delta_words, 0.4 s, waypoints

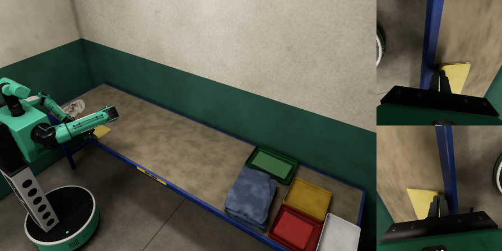R -780 1448 1632, 30 85 44, -47 53 -70, 4. L -892 1447 1709, 30 85 44, 48 -53 70, 4. Base. Camera 1470, 0 63 78, 100 0 0

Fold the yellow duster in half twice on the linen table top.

R up 1 near 1 tipaway 0 open 15 L left 2 up 1 near 1 tipaway 0 open 15 B500500500
